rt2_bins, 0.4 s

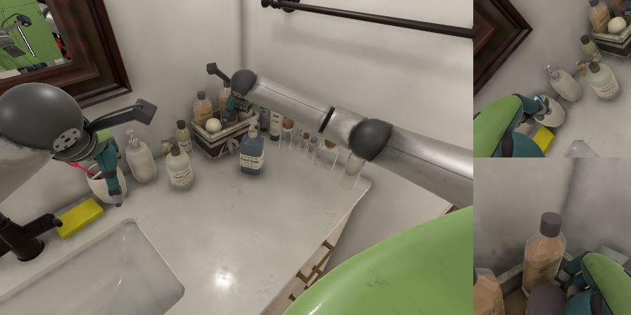R 776 -46 126, 28 31 -91, 75 -67 0, 31, tips 15 15 124, 15 77 125, 6 45 62, -10 43 56, -22 41 51. L 451 276 239, 0 0 -100, -100 -7 0, 96, tips 15 12 123, 21 -106 124, 4 -106 125, -13 -107 122, -28 -104 102. Camera 69 155 571, 72 -22 -66, -31 -95 -2

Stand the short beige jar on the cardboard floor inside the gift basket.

0 128 128 127 128 128 128 162 128 120 129 127 137 129 128 128 128 128 128 128 128 128 128 128 128 128 128 128 128 0 128 128 128 128 128 128 128 128 128 128 128 128 128 128 128
